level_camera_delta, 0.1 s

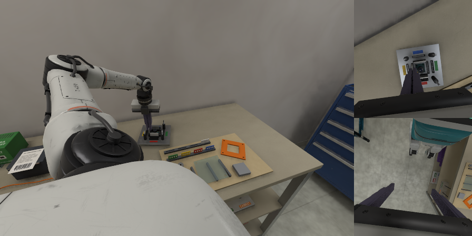R 319 187 -83, 0 100 0, -34 0 94, 128. L -150 484 653, 0 99 11, 100 0 -1, 2. Base. Head 70 33. Camera 1392, 0 54 84, 100 0 0

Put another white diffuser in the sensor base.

R500500500 L500501499500500500498 B500500500 E500500
